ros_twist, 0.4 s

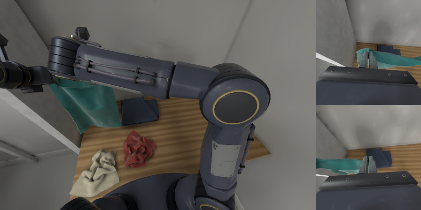R 486 112 1338, 77 0 -64, 1 -100 0, 4. L 484 290 1337, 77 1 -64, 1 -100 0, 4. Base. Head -12 48. Camera 49 -15 1602, 65 -14 -74, -21 -98 0

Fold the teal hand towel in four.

right_twist: {linear: {x: 0.000, y: 0.000, z: 0.000}, angular: {x: 0.00, y: 0.00, z: 0.00}}
right_gripper: {position: 0.006}
left_twist: {linear: {x: 0.000, y: 0.000, z: 0.000}, angular: {x: 0.00, y: 0.00, z: 0.00}}
left_gripper: {position: 0.003}
cmd_vel: {linear: {x: 0.000, y: 0.000}, angular: {z: 0.000}}
head: {pan: 0.00, tilt: 0.00}
